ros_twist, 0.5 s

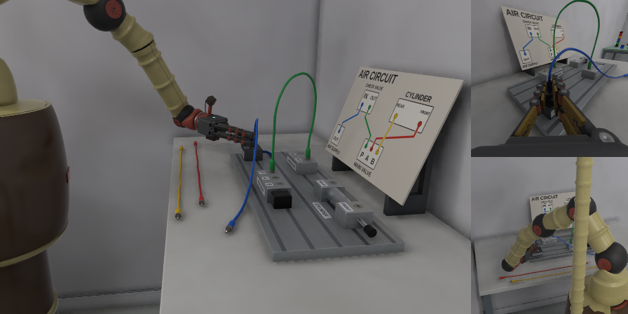R 720 38 862, 57 -81 -13, -82 -58 3, 11. Camera 321 -1012 1138, 30 91 -29, 95 -32 0

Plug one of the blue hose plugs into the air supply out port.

twist: {linear: {x: -0.001, y: 0.000, z: 0.001}, angular: {x: 0.00, y: -0.01, z: 0.01}}
gripper: {position: 0.028}
